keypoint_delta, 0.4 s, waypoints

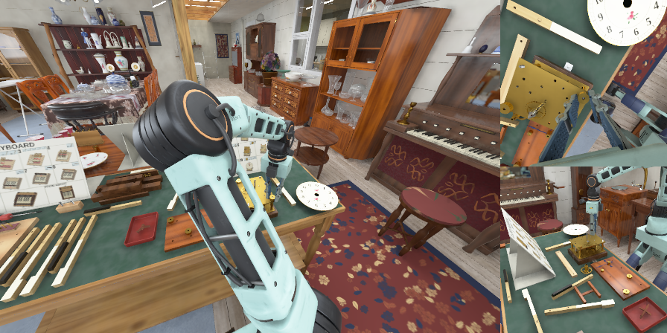R 92 484 482, 0 100 1, 88 0 -48, 25. Base. Camera 603, 0 58 81, 100 0 0

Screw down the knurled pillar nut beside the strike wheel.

R500500500488500508512499494 B500500500
